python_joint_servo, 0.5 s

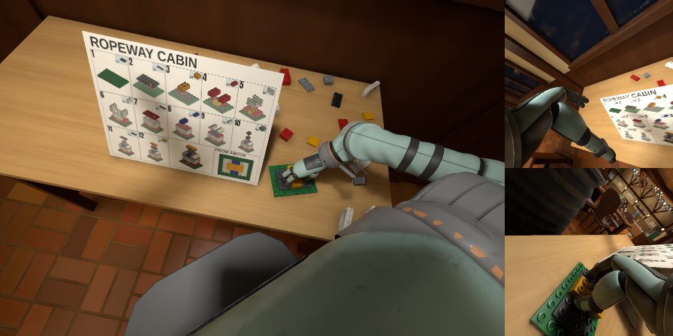R joints -23 67 -1 129 101 -57 -41, 261 -301 730, 1 2 -100, 34 94 2, 25, tips 13 19 104, 18 57 105, 3 57 105. L joints 148 49 -94 100 130 -94 109, 467 3 1179, 0 0 -100, -100 0 0, 81, tips 13 10 103, 18 -89 104, 3 -90 105. Torso joints 186. Base. Head -30 55. Camera 151 -37 1282, 32 -29 -90, -49 -87 10
right.servo_j([-0.400, 1.162, -0.014, 2.250, 1.755, -1.003, -0.708])
right.gripper.move(0.025)
right.move_thumb(0.013, 0.019, 0.104)
right.move_index(0.018, 0.057, 0.105)
right.move_middle(0.003, 0.057, 0.105)
left.servo_j([2.589, 0.854, -1.647, 1.747, 2.263, -1.638, 1.898])
left.gripper.move(0.081)
left.move_thumb(0.013, 0.010, 0.103)
left.move_index(0.018, -0.089, 0.104)
left.move_middle(0.003, -0.090, 0.105)
torso.move(0.186)
base.move(0.000, 0.000, 0.000)
head.move(-0.524, 0.960)

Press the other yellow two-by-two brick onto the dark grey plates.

right.servo_j([-0.399, 1.157, -0.020, 2.242, 1.755, -1.001, -0.718])
right.gripper.move(0.012)
right.move_thumb(0.012, 0.022, 0.104)
right.move_index(0.018, 0.055, 0.105)
right.move_middle(0.003, 0.056, 0.105)
left.servo_j([2.590, 0.852, -1.647, 1.744, 2.264, -1.639, 1.897])
base.move(0.000, 0.000, 0.001)
head.move(-0.522, 0.959)
